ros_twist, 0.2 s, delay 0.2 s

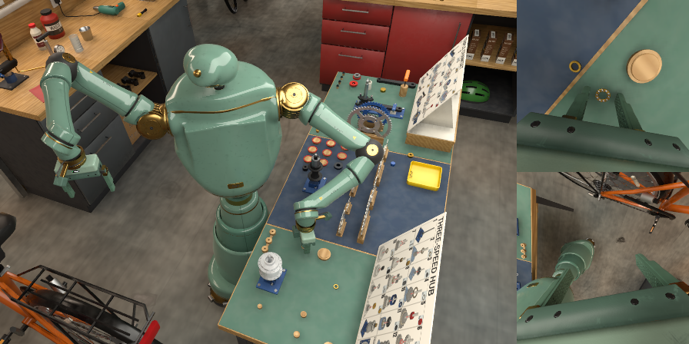R 306 -419 1269, 0 0 -100, 0 -100 0, 110. L 356 223 864, 0 0 -100, 100 0 0, 44. Base. Camera 1147 38 2143, -68 4 -73, 13 99 -8

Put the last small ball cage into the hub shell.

right_twist: {linear: {x: 0.000, y: 0.000, z: 0.000}, angular: {x: 0.00, y: 0.00, z: 0.00}}
right_gripper: {position: 0.110}
left_twist: {linear: {x: 0.000, y: 0.000, z: -0.002}, angular: {x: 0.00, y: 0.00, z: 0.00}}
left_gripper: {position: 0.026}
cmd_vel: {linear: {x: 0.000, y: 0.000}, angular: {z: 0.00}}
